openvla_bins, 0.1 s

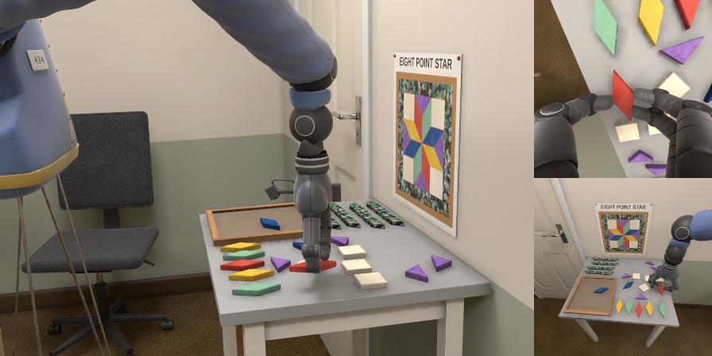R 89 160 1080, 5 97 23, 16 -23 96, 27, tips 0 -25 159, 15 24 161, -15 24 160. Base. Camera 446, -4 -97 -22

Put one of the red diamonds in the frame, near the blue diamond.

120 121 147 128 124 127 20 128 128 128 128 128 128 128 128 128 128 128 128
